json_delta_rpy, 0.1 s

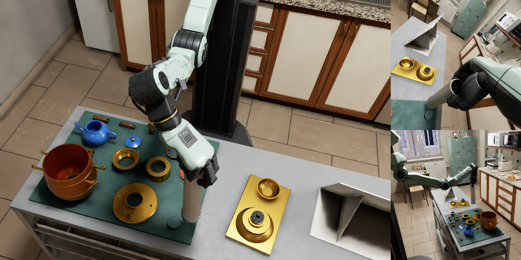R 794 163 326, 0 0 -100, 34 94 0, 44, tips 20 24 148, 31 87 149, 8 87 149, -13 51 67. Base. Camera 1274 298 1093, -61 -18 -77, -33 94 4

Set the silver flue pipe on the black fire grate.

{"arm": {"position": {"x": -5.5, "y": 12.3, "z": 2.2}, "grip": 0.25}}
